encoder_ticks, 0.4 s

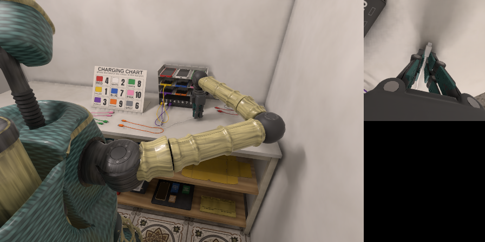R joints 103 67 83 107 95 92 -80, 694 -412 793, 1 -1 -100, -87 -50 -1, 12. Torso joints 405. Base. Camera -329 -453 1392, 84 11 -54, 15 -99 3
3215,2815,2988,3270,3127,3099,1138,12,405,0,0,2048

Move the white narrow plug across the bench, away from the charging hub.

3251,2890,2983,3357,3143,3130,1297,8,405,0,0,2048
